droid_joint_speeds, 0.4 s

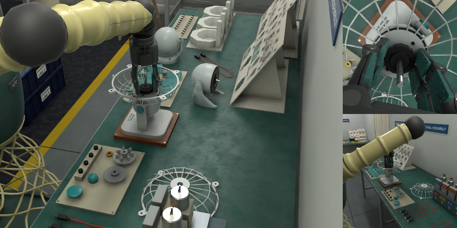R joints 120 22 69 113 113 71 -27, 604 73 161, 1 1 -100, 94 33 1, 44. Torso joints 529. Base. Camera 858 -1042 844, -13 81 -57, 99 15 -1

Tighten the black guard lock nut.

[0.16, -0.07, -0.18, 0.00, 0.12, -0.15, 1.31, 0.70, 0.000, 0.000, 0.000, 0.000]
